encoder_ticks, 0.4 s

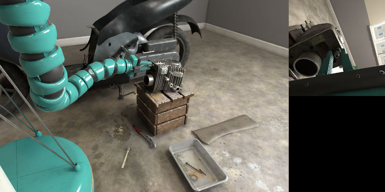R joints 8 2 -18 25 -86 -12 150, 695 -295 434, 75 -63 -19, 1 -28 96, 22. Torso joints 230. Camera -267 -632 884, 79 30 -54, 35 -94 0
2136,2071,1843,2330,1068,1912,3759,22,230

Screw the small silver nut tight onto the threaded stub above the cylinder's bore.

2121,2072,1860,2331,1087,1907,3168,22,230
